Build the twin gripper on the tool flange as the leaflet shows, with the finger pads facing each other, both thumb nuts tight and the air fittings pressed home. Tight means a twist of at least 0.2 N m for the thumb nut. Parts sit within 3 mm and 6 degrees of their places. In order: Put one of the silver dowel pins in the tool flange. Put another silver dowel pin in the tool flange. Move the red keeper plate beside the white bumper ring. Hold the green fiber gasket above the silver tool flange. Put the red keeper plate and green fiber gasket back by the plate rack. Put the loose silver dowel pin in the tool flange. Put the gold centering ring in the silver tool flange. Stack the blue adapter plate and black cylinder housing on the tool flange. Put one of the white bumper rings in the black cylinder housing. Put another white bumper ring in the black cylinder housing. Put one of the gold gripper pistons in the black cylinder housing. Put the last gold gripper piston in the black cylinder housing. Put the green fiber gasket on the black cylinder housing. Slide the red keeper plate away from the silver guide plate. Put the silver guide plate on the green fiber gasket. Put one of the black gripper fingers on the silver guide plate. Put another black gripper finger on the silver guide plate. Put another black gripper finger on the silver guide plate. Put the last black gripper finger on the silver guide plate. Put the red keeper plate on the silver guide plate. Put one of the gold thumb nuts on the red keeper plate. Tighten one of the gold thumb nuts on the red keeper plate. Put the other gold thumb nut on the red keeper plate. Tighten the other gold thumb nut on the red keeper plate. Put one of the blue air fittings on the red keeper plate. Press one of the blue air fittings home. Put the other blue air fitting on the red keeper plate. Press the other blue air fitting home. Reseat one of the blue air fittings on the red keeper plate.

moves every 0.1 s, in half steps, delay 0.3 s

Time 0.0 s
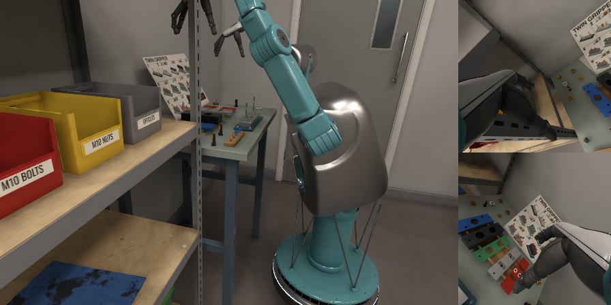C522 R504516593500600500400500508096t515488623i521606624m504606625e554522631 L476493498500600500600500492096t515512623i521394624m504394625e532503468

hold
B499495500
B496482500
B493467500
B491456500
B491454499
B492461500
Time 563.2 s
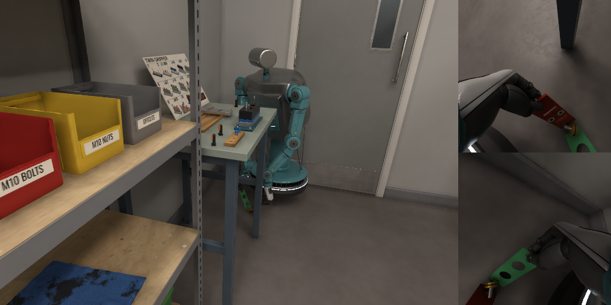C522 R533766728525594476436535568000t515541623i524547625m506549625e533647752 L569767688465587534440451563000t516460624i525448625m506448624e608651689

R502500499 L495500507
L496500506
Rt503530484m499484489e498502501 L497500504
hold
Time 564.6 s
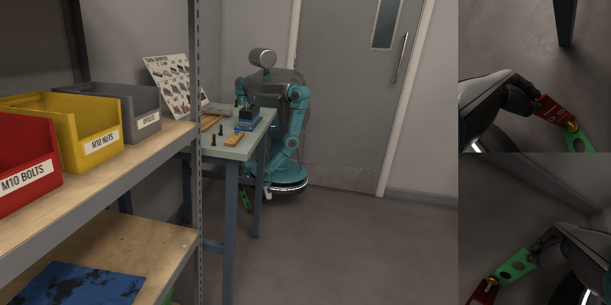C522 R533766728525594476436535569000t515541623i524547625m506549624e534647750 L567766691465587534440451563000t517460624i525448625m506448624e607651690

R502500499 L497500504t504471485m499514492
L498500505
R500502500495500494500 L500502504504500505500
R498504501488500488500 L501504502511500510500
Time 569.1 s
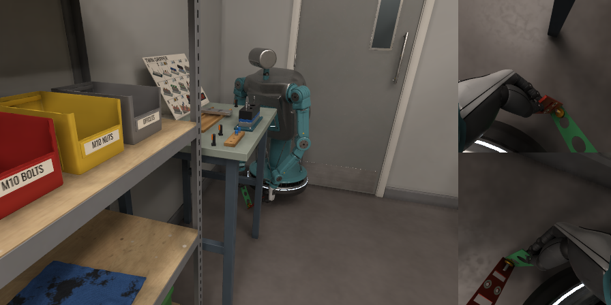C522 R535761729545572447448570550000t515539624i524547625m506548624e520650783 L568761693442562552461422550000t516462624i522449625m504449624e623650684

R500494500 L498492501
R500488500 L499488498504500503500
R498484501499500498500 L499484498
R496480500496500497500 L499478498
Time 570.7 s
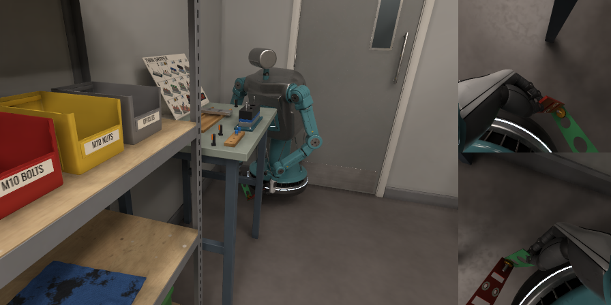C522 R532742729548568445452573548000t514539624i522548625m505548624e510645797 L567743690440558556463419545000t515462624i524450624m504449624e640645679

R495472498497500495500i496485492 L498472496505500502500
R495474498e480490510 L498474496504500503500
R498478501 L501478497
R497482499 L501482497504500503500
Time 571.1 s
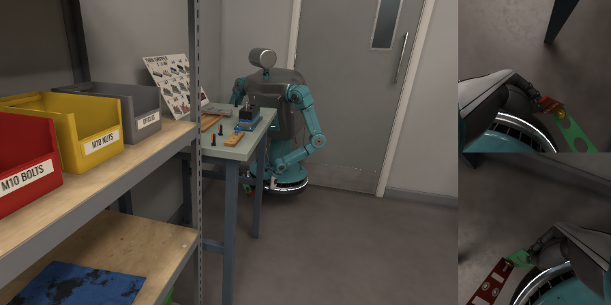C522 R531735729550566444453575547000t514539624i522548625m505548624e507643801 L567735689440556557464417543000t514462624i523449624m504448624e644643676

R498486501498500496500 L499486498
R498492501 L499492498
R499496498497500499500 L499496498
hold
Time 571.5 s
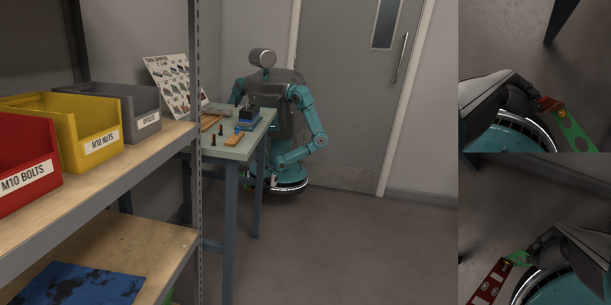C522 R530730729551565444454576547000t515539624i524547624m505548624e504641803 L567730688439554558465416542000t514462624i523450624m504448625e647641674

L498498501
hold
hold
R500498500 L500498500
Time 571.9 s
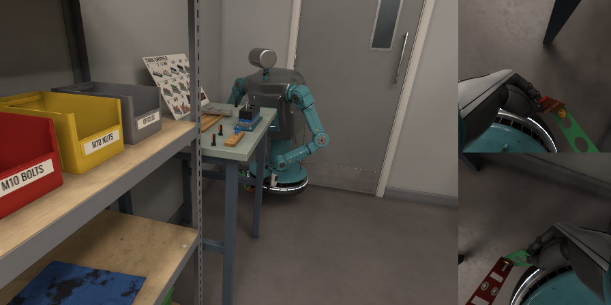C522 R530728729551564443455577546000t515539624i524547624m505548624e503641804 L567729688439554558465416542000t514462624i523450624m504448625e647641674

R499492498e512494506 L500492500e501494506
R499484498t504534481m499489494e524488508 L499484498e502488517
R500476500e529482510 L498476501501500502500e501482521
R498470501498500501500e527474509 L500470500e503476521
R499462498i494485492m497490495e528468508 L498462501i496517492m501513493e502468519
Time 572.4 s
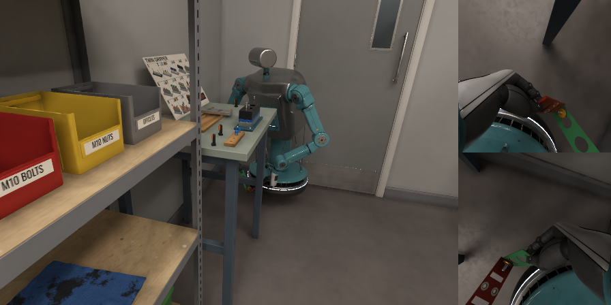C522 R530727728551564443455577546000t515539624i524547624m506549624e504640804 L567728688439554558465416542000t514462624i523450624m504448625e648640675

R501456497e528464508 L500456500e502464519
R502450499e527462509 L500450500e505462520
R500446500t505534481m499487493e525462510 L498446501e507462519
R500452500e521462507 L498452501e505464515
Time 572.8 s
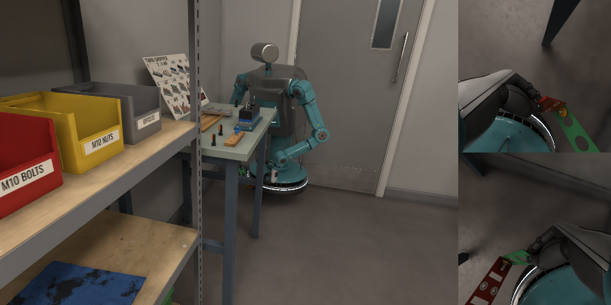C522 R529720728551564443455576546000t515540623i524548625m507549625e510635807 L567720688439554558466416542000t514462624i523450625m505448625e648635679

R500458500e518464505 L498456501501500502500t504465481m500512493e502464514
R500462500e516464501 L500462500e501464511
R500460500e516464501 L500462500e501464511
R500458500e517464503 L500458500t504466482m498512494e501464511
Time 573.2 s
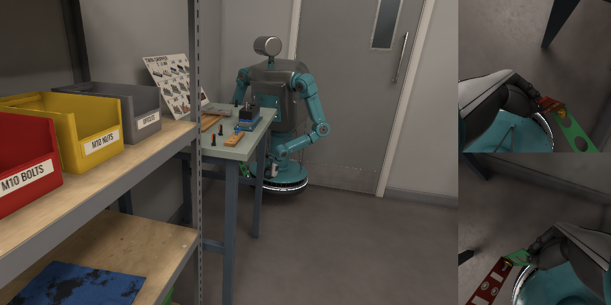C522 R529709728551564443454576546000t514540623i523548625m506549625e516627809 L566709687439554558466416542000t514462624i523450625m505448625e649627683

R500460500e516464501 L501458502e501464511
R502460499e516462501 L501458502e501464511
R502460499e516462501 L500460500t506466482i496516491m501515492e500462509
R500458500e514462502 L500458500e500462509
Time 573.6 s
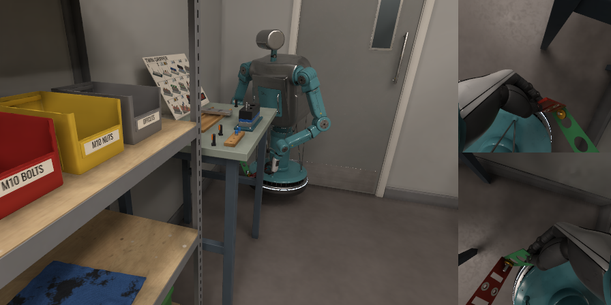C522 R529700728551564443454576546000t515540623i523548625m506549624e519619809 L566701687438554558466416542000t512461624i523450625m505447625e649619686

R500458500e514462502 L498458501e500462509
R502460499e513462500 L498460501m503515491e498462510
R502458499e514462502 L500458500e500462509
R500458500e514462502 L501458502e500462509
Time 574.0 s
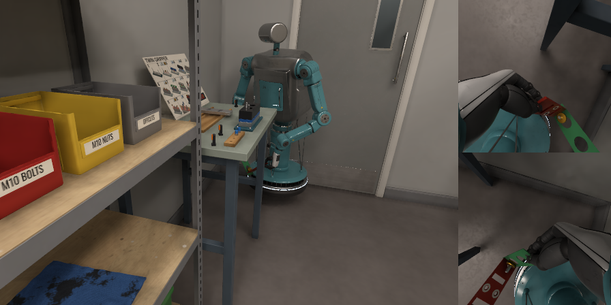C522 R529691728551564443454576546000t515540623i523548625m506549624e523610809 L567692687438554558466416542000t512461624i523450624m501448625e649611689

R500460500e513462500 L501460502t506466482m499513493e500462509
R500458500e513462500 L500458500e500462509
R500458500e513462500 L500458500e500462509
R503462501e513462498 L499460503m503516491e498462510
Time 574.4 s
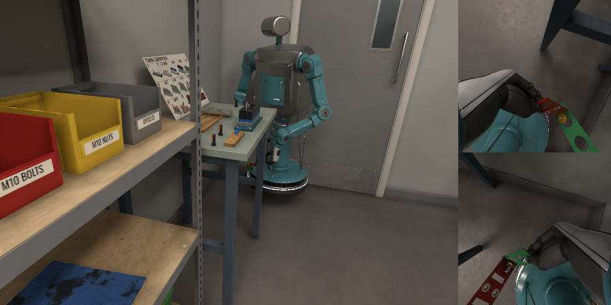C522 R529682728551564443455577546000t515540623i523548625m506549625e526602810 L566683688438554558466416542000t512460624i524451624m507447625e649603691

R502460499e513462498 L501460502e498462510
R500458500e513462500 L500458500e500462509
R500460500e513462498 L500460500m498513493e497462508
R501460502e513462498 L500460500e497462508
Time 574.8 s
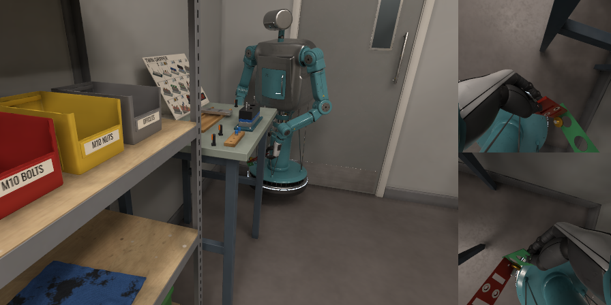C522 R530672728551564443455577546000t515540623i523548625m506549625e530592809 L567673688438554558466416542000t513460624i524451624m507447625e649592694

R502458499e513462498 L500460500t508469484i495516492m498515492e497462508
R502460499e514462498 L501460502m502519489e497462508
R500460500e514462498 L501458502t511470484i495517491m504520488e498462510
R500460500e514462498 L500460500e496462511
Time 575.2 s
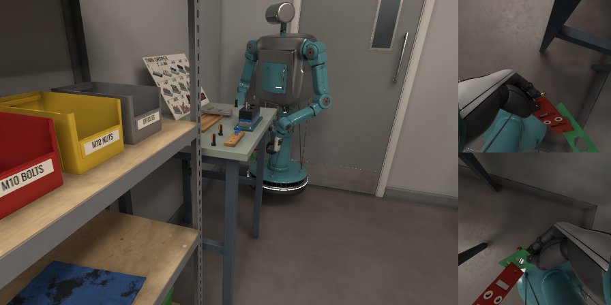C522 R529664728551564443455577546000t514541623i523548625m506549625e532585809 L567665688438553558466416542000t509457622i524451624m501446626e649586695

R502460499e513462496 L500462500t510471485m499517490e494462510
R503460501e516462497 L501460502e494462512
R501460502e518462496 L501462502e494462512
R500466500t506533482i496485493e516462492 L501468502499500498500t511471485m496515492e492462511
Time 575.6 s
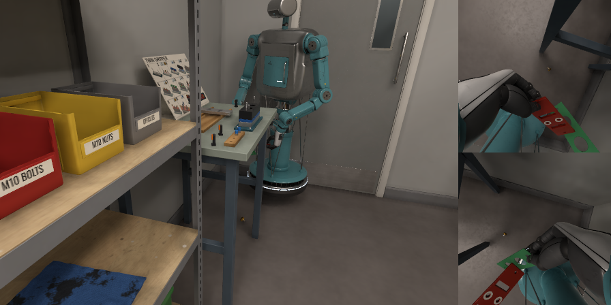C522 R530655728551564443455577545000t514541623i523548625m506549625e535577809 L567656688438553558466416542000t511457622i523450624m506446626e648578697

R500474500501500497500e514464489 L498474501e489464510
R500480500e515476490 L500482500e491476509
R502488499 L500488500t512471485m495516491
Re511498499
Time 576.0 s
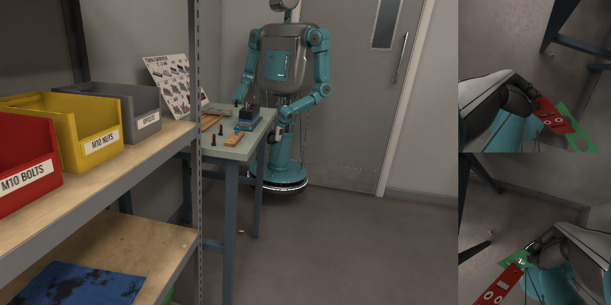C522 R530648729551564443455577546000t514541623i522548625m506550625e539569808 L567648688439553558466416542000t511457622i523451624m510446626e647569699

L500498500500500500500t513471484m495516490
R501498502
Lt514471484m495517489
hold
